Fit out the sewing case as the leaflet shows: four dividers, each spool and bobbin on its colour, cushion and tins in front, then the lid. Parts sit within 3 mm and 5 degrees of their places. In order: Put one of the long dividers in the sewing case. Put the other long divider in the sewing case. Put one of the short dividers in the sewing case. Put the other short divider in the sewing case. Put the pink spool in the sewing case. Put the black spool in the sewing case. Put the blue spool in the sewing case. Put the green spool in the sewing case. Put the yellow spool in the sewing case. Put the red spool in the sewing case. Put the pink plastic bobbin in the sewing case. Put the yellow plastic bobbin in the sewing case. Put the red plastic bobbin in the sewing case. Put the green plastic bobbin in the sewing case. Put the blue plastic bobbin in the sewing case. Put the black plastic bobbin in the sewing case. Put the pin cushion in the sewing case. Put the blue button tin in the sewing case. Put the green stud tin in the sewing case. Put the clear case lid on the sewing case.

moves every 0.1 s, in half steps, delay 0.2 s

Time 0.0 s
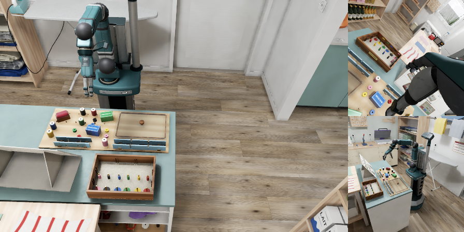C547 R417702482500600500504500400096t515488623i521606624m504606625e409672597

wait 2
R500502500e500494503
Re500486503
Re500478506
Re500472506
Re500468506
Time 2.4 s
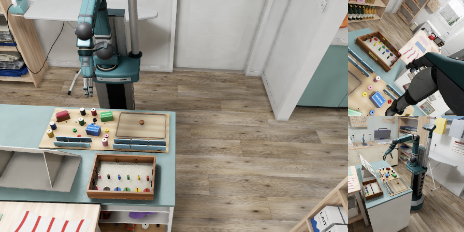C547 R417702482500600500504500400096t515488623i521606624m504606625e409645599

B499500509
B498500517
B497500524
B497500531
B497500537
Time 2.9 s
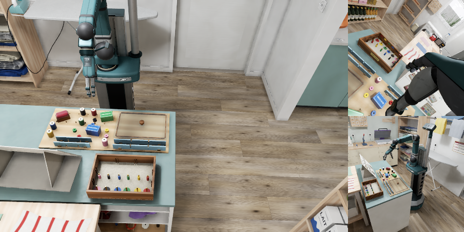C547 R421702483500600500507500400096t515488623i521606624m504606625e409645600

B496500544
R503500500 B495500550
B494500556
B493500561
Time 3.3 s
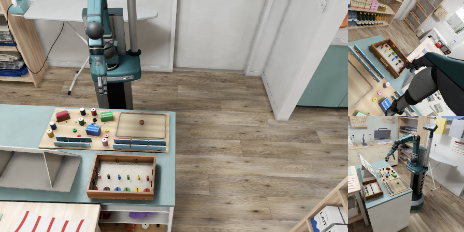C547 R435702487500600500518500402096t515488623i521606624m504606625e410645602

B493500567
B493500572
B492499575
B492499579
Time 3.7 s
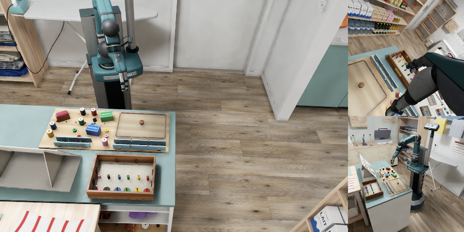C547 R457702496500600500536500407096t515488623i521606624m504606625e411645605

B492499582
B491499584
B491499586
R500498503 B491499588
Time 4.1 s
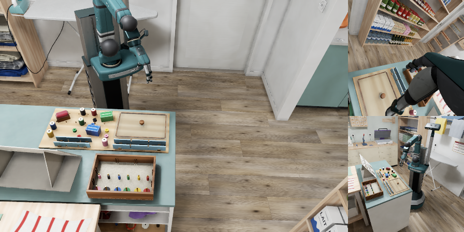C547 R481702514500600500556500417096t515488623i521606624m504606625e411645609

B491499589
B491499589
B491499588
B491499587
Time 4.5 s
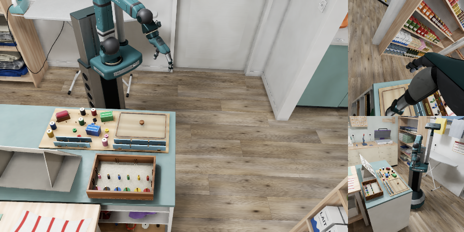C547 R502702539500600500576500434096t515488623i521606624m504606625e411645613

B491499586
B491499584
B492499580
B492499577
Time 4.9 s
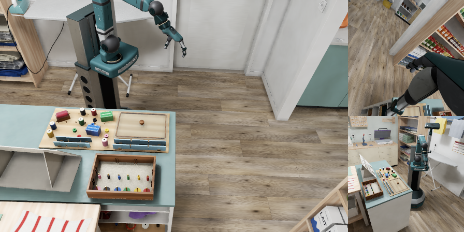C547 R516702568500600500590500455096t515488623i521606624m504606625e409645617

B493499573
R500500500 B493499569
B494499564
B494499559
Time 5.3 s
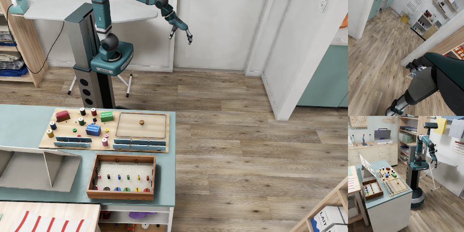C547 R521702596500600500597500476096t515488623i521606624m504606625e406645620

R500500500 B495499553
B495500548
B496500541
R500500500 B496500535
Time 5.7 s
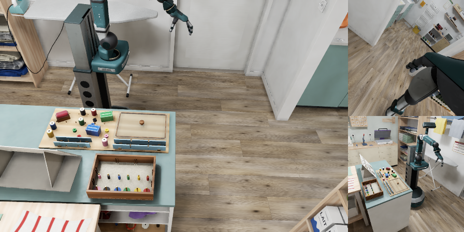C547 R522702617500600500600500493096t515488623i521606624m504606625e404645622

B497500528
B498500521
R500500497 B499500514
hold
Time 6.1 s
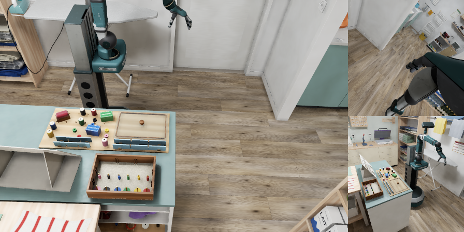C547 R520702630500600500600500502096t515488623i521606624m504606625e403645623

B504500502
B513500500
B524500500
B534500500
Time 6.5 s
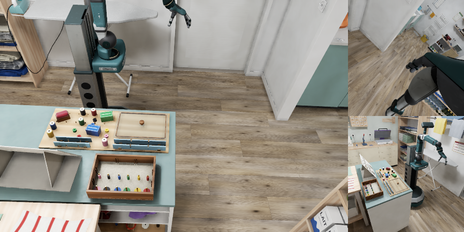C547 R520702631500600500600500504096t515488623i521606624m504606625e405645623

B543500501
B552500501
B559500501
B565500501
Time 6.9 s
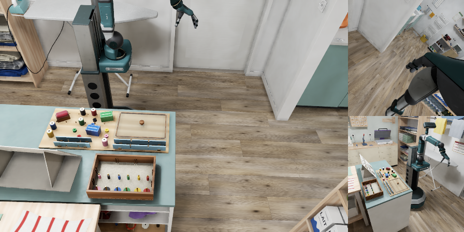C547 R536702632500600500600500503096t515488623i521606624m504606625e422645624

B568500501
B571500500
B571500500
B570500499
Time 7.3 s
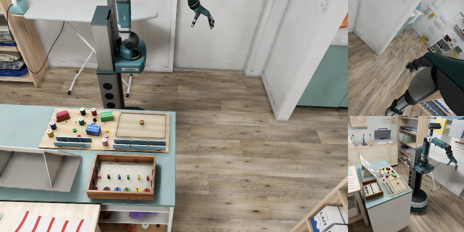C547 R563702633500600500600500504096t515488623i521606624m504606625e450645625

B566500499
B562500499
B555500500
B547500500
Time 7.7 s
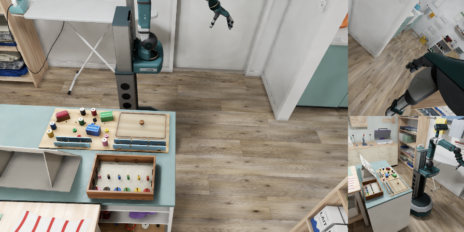C547 R592702633500600500600500503096t515488623i521606624m504606625e477645626

B538500500
B528500500
B518500500
hold
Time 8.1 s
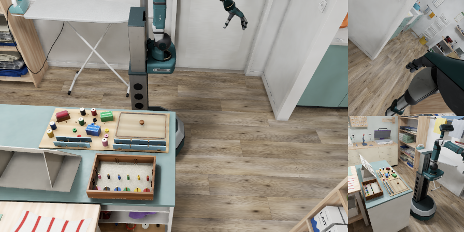C547 R610702634500600500600500503096t515488623i521606624m504606625e494645626

B502500495
B501500488
B503500481
B504500474
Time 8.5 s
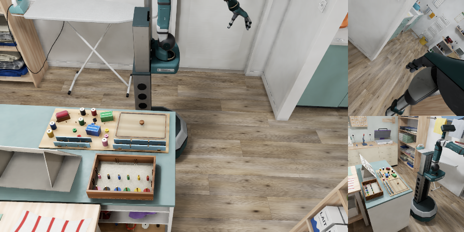C547 R613702634500600500600500503096t515488623i521606624m504606625e496645626

B505500467
R499500499 B506500461
B508500455
R501500499 B509500449
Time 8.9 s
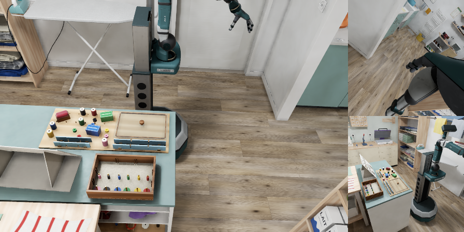C547 R615702623500600500600500495096t515488623i521606624m504606625e498645626

B510499443
B510499438
R500500497 B511499433
B512499429
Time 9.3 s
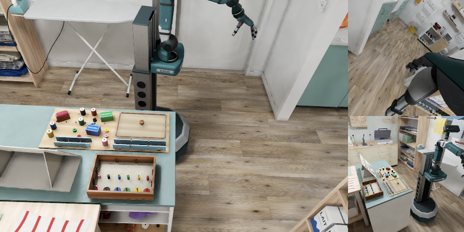C547 R617702603500600500598500480096t515488623i521606624m504606625e502645623

B513499424
B514499421
B514499418
B515499416
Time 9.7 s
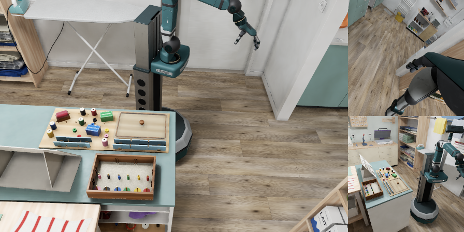C547 R615702576500600500591500460096t515488623i521606624m504606625e507645620

B515499414
B515499412
R499500499 B515499411
B515498412
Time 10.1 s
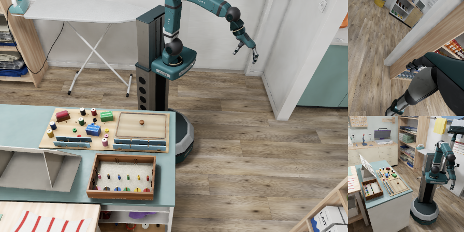C547 R605702546500600500579500438096t515488623i521606624m504606625e511645614

B515498412
B515498414
B514498416
B514498418
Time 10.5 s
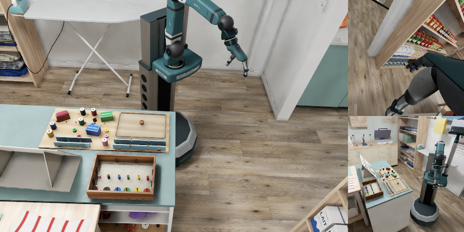C547 R586702517500600500560500420096t515488623i521606624m504606625e513645608

B514498420
B513499424
B512499428
B511499432
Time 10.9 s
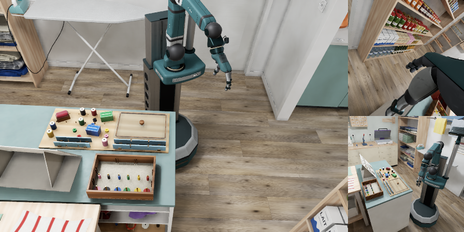C547 R564702496500600500540500408096t515488623i521606624m504606625e514645602

B511499436
R500500500 B510499442
B509499447
B508499453
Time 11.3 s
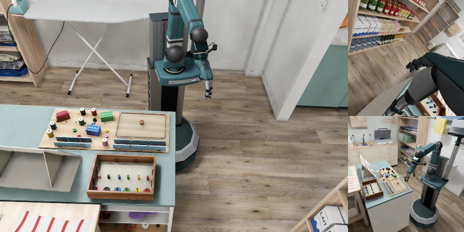C547 R542702483500600500522500402096t515488623i521606624m504606625e513645597

R500500500 B507499459
B505499466
B504499473
B503499480
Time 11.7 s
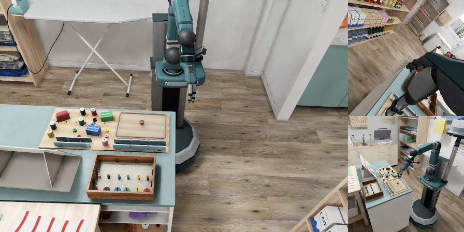C547 R526702477500600500509500400096t515488623i521606624m504606625e513645594

R500500500 B502499487
R503500500
hold
hold
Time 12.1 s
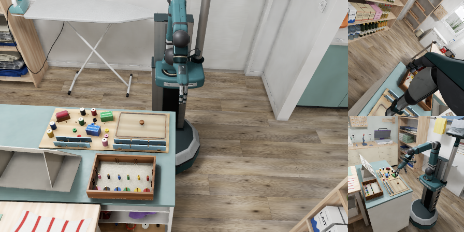C547 R520702475500600500504500400096t515488623i521606624m504606625e512645593

hold
R494506497t500501500 B500500500
R489514494t500504501i500496501m500496500
R479528490500502503500t500508503i500494502m500497501
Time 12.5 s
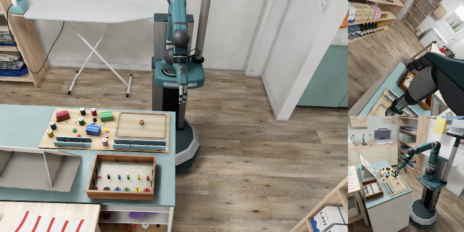C547 R520703475500600500504500400096t515488623i521606624m504606625e512645593

R472540486499502504500t500507501i500497501m500496500
R461552480499502504500i500495500m500495500
R452560474500504506500t500503500i500490500m500491500
R448566470500504506500t500503500i500492500m500495500
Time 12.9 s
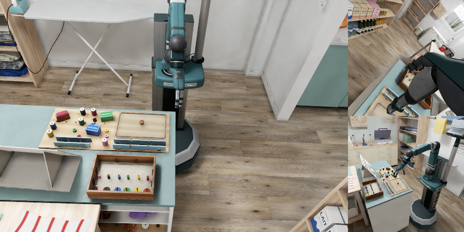C547 R515710473497600500502500400089t515497625i521600626m504601625e513645589

R445570470499502507500t500509500i500495498m500491500
R444572471499502507500t500509500i500495499m500495500
R442570473499502507500i500499500m500497500
R444570474499502507500t500501500i500497500m500496500
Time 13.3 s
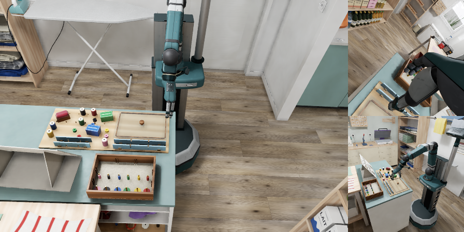C547 R504725466493600500500500400072t515504625i521590626m504592626e512645579

R445570473499502507500t500508500i500490500m500489500
R446572471500500508500t500510500i500490500m500488500
R445572470500500508500i500490500m500488500
R444568471500500508500t500509500m500489500
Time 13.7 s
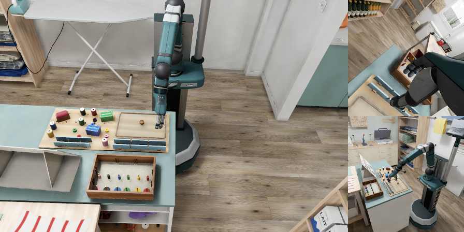C547 R493739460488599500499500400055t515511625i521581626m504582626e509647567

R446562474499502507500t500509500i500490500m500490500
R449556477500502506500t500510500i500494500m500494500
R455552480500500506500t500509500i500493500m500494500
R462544481500500506500t500505500i500494500m500495500
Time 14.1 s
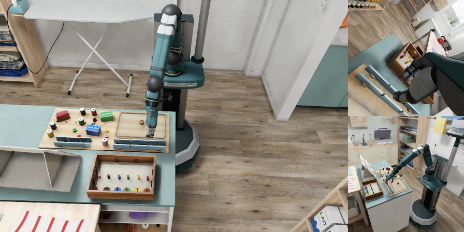C547 R482753455483599500498500400034t515522625i521571626m504570626e505651555

R473534484499500504500t500503499i500496499m500498499
R482522490t500511497i500492498m500496498
R487514493500500503500t500501500i500498500m500499500
R493506496t500505499i500496499m500497500
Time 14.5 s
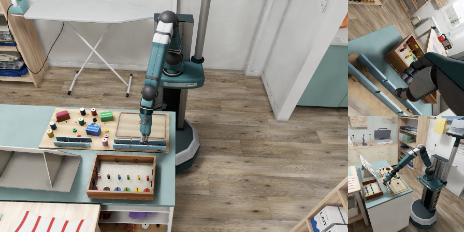C547 R476760451481598500498500400021t515529624i521565625m504566625e502655548

Rt501509497i500493498m500496499
Rt500498500i500501500m500499500
hold
R500502500t499492502i500506502m500503501
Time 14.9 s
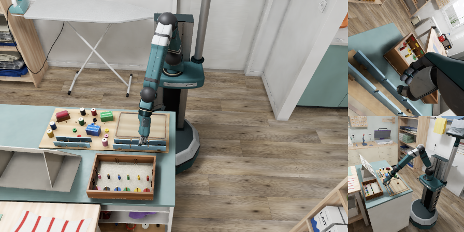C547 R475761451480598500499500400009t516537622i521559624m504562624e501656547

R497508500
R496516499t500497500i500503500m500503500
R494526497t500498500m500502500
R494536497t500498500
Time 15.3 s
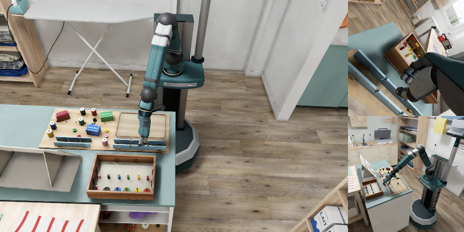C547 R475763451480598500498500400021t515529624i521565625m504565625e501656546

R496542499
R497540500
R497528500
R500516500
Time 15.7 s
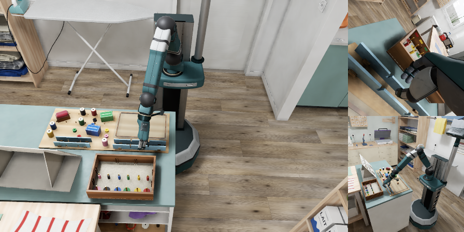C547 R474771450480598501498500400024t515527624i521567625m504566625e499659542

R500506500
hold
hold
Rt500504500i500496500m500495500
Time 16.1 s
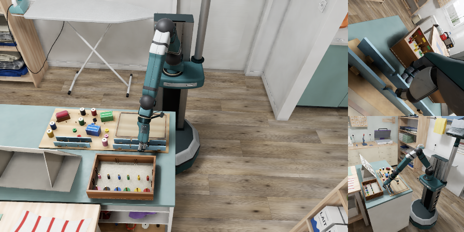C547 R474773450480598501498500400024t515527624i521567625m504566625e499660540

hold
Ri500496500m500495500
Rt500503500i500496500m500495500
Rt500503500i500496500m500495500
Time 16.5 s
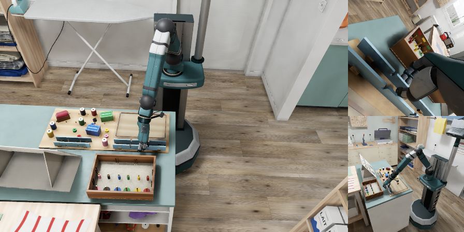C547 R474773450480598501498500400017t515531624i521563625m504562625e499660540

Ri500496500m500495500
Rt500503500i500496500m500495500
Rt500503500i500496500m500495500
Rt500503500i500495500m500495500
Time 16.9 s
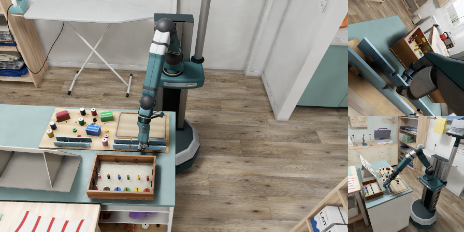C547 R474773450480598501498500400008t515534624i521558625m504556625e499660540

Rt500503500i500495500m500499500
Rt500499500i500495500
Rt500503499i500498499m500497499
Rt501510497i500495497m500494498
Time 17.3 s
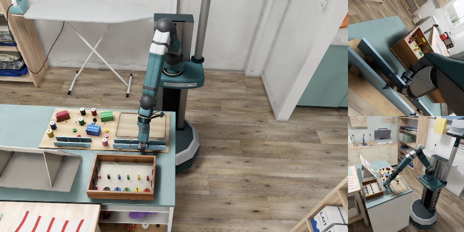C547 R474773450480598500498500400003t515535624i521554626m504554626e499660540

Rt502517494i499491495m500493496
Rt502517494
Rt502517494i499491496m501493496
hold
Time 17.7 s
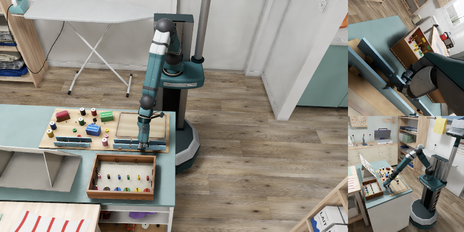C547 R474773450480598500498500400000t515537624i521552624m504552625e499660540

hold
R500492500
R500482500
R500468500
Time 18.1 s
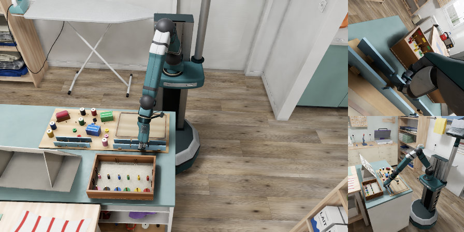C547 R474772450480598501498500400000t515538624i521552624m505553625e499660541

R499458499
R499446499
R497442497
R493448484
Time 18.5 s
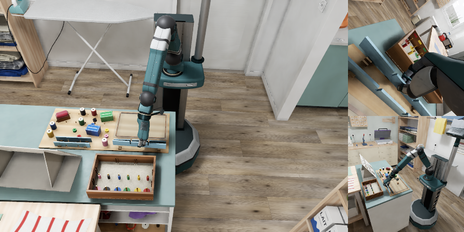C547 R474764450480598500498500400000t516538624i521553624m505552625e500657545

R487458467
R483478449
R481494438
R478502432
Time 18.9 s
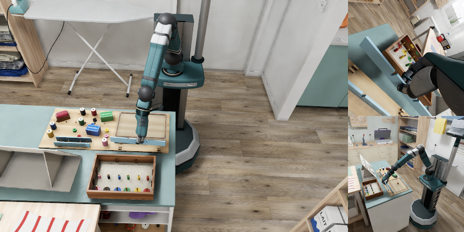C547 R472755444480598501498500400000t516538624i521553624m505552625e500657545

R476502431
R478502429
R481500426
R479498428
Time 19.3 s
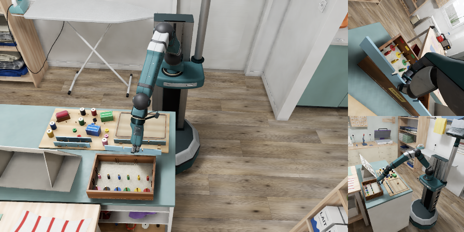C547 R467756429480598501498501400000t516538624i521553624m505552625e497665534

R479496431
R481498435
R482500436
R483500438
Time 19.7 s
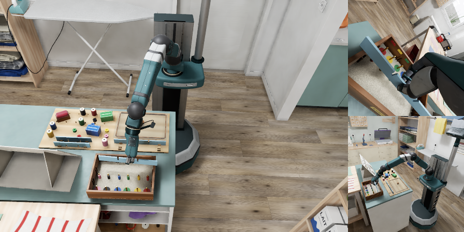C547 R463755415480598501498501400000t516538624i521553624m505552625e494676524

R485498439
R486500449
R486504460
R490508476499500501500
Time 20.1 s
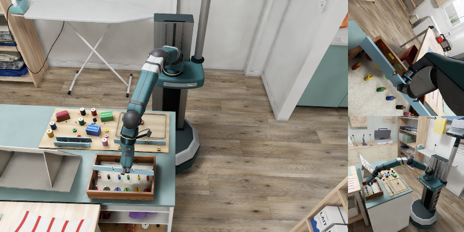C547 R460755402480598501498501400000t516538624i521553624m505552625e492690515

R496510490
R500508497
R500502500
hold
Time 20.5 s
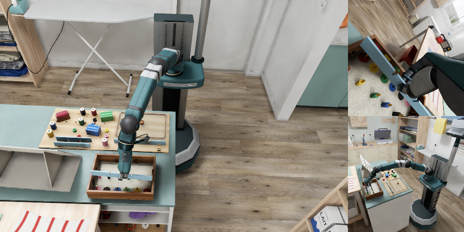C547 R459757399480598501498500400000t516538624i521553624m505552625e491695512

hold
Rt500513495i500493497m500494497
Rt500511496i500494498m500495498
Rt499510496i500495498
Rt499509497
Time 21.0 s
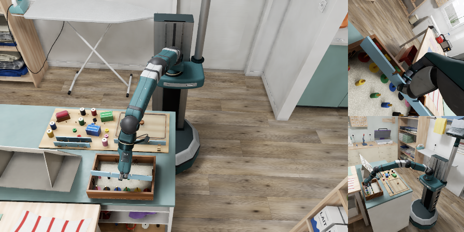C547 R459757399480598501498500400000t516538624i522553625m504552625e491695512

Rt499508498i499495499m500495498
Rt500507498i499496499m500496498
hold
hold
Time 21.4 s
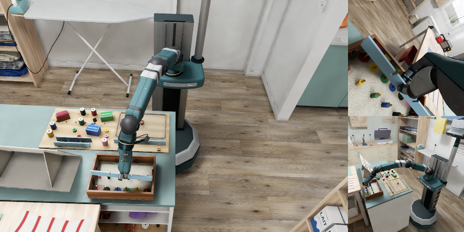C547 R459757399480598501498500400001t515537624i521553625m504552626e491695512

Rt501515494i499491496m500494497
Rt502527488i499484492m501490495
Rt503532483i498479489m501488493
Ri497480490m501487493
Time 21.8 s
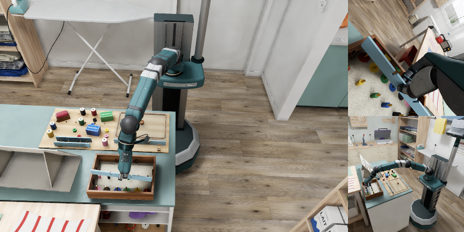C547 R459757399480598501498500400000t516538624i522552625m504552625e491695512

Rt504533483i495482491m501485492
Rt504532484i497480490
Ri498478489
hold
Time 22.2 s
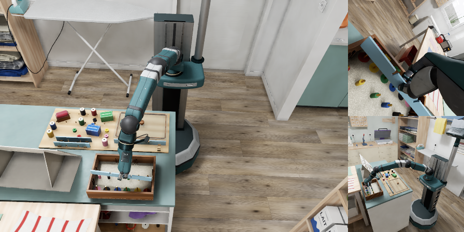C547 R459757399480598501498500400000t515539623i520553625m501551625e491695512

hold
R500492500
R503484500
R510474501500498500500
